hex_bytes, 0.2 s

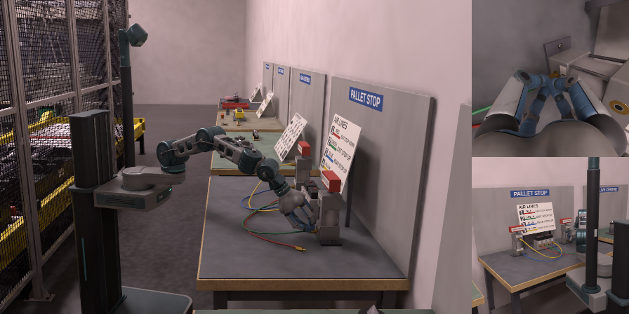R 280 617 1434, 60 79 -10, 44 -43 -79, 5, tips 0 -15 157, 6 0 156, 0 10 158, -9 0 158. Base. Camera 670, 0 24 97, 100 -1 0

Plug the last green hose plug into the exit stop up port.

837823833800800800FFF800800800800800800800800800800800800800800800
